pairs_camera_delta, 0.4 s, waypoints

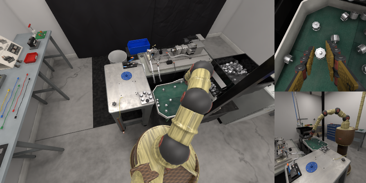R 591 -84 1233, 48 14 87, 57 70 -43, 26. Base. Camera 1039, 0 -53 -85

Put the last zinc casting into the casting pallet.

position x=-60 y=-16 z=-75 rotation rx=-0.1 ry=+0.0 rz=+0.0 grip=-26 | base forward=+0 left=+0 turn_left=+0.0
